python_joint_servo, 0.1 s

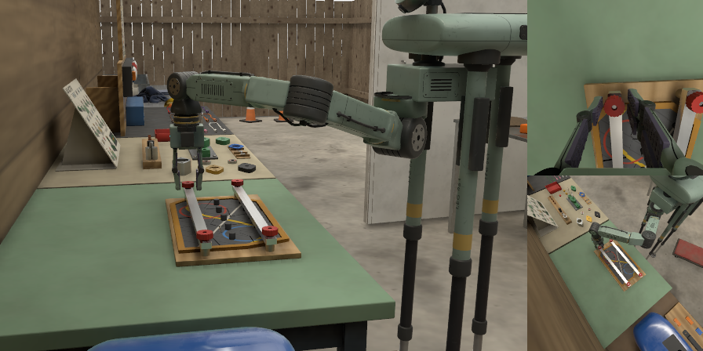R joints -38 108 89 92 -108 -91 -141, 756 -87 59, 0 0 -100, -100 4 0, 40. Torso joints 620. Base. Camera 864 1446 428, -19 -96 -22, -98 19 0
arm.servo_j([-0.664, 1.890, 1.557, 1.598, -1.891, -1.581, -2.463])
arm.gripper.move(0.040)
torso.move(0.620)
base.move(0.000, 0.000, 0.000)

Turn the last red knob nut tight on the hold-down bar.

arm.servo_j([-0.671, 1.908, 1.569, 1.603, -1.905, -1.558, -2.831])
